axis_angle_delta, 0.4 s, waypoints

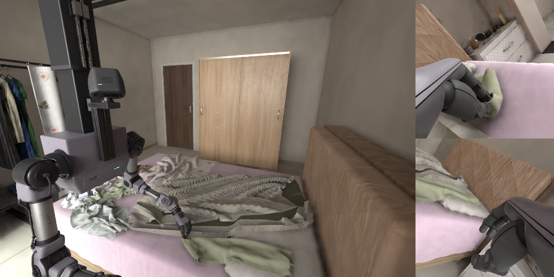R 526 -160 627, 34 34 -88, 62 62 48, 39, tips 15 20 124, 23 74 125, 5 74 125, -13 74 122, -34 75 109. L 348 249 525, 31 -15 -94, -85 40 -34, 0, tips 13 -42 124, 21 -51 126, 5 -51 125, -11 -48 121, -29 -50 110. Base. Camera 817 -512 1380, -37 89 -25, 92 39 1

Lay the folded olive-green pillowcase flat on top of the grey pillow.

right position: 0.0 0.1 0.0; gripper: 4.0; thumb: 0.0 0.0 0.0; index: 0.0 0.0 0.0; middle: 0.0 0.0 0.0; ring: 0.0 0.0 0.0; little: 0.0 0.0 0.0
left position: 0.0 0.0 0.5; rotation: 0.94 -0.33 -0.02 0.1; gripper: 0.3; thumb: 0.4 0.4 0.0; index: 0.0 -0.5 -0.1; middle: 0.0 -0.5 0.0; ring: 0.0 -0.7 0.0; little: -0.1 -0.6 0.0
base: 0.0 0.0 0.0
